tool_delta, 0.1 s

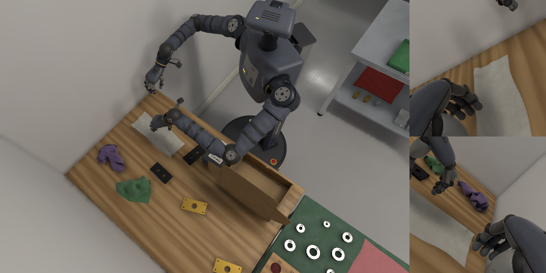R -319 1213 896, -11 99 -13, -61 -17 -77, 35, tips 15 22 124, 21 72 125, 4 72 125, -13 72 122, -28 74 109. L -279 1263 689, 1 100 0, 93 -1 -37, 50, tips 15 -14 124, 21 -79 125, 4 -80 125, -13 -80 122, -27 -82 109. Base. Camera 1386, -4 89 44, 100 5 0

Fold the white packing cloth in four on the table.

R500500500t500499500i500501500m500500500r500500500l500500500 L503478517501499511499t500500500i500500500m500501500r500500500l500500500 B500500500
